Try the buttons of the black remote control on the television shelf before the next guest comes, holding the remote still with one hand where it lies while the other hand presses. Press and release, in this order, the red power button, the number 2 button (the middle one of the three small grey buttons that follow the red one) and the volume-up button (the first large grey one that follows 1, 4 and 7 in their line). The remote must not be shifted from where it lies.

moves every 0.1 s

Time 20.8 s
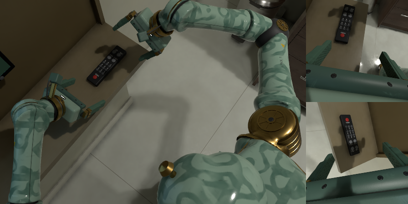C570 R479687367432573506439440552110e583674366 L449700333545568558579500439110e428679231

hold
hold
hold
hold
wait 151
done
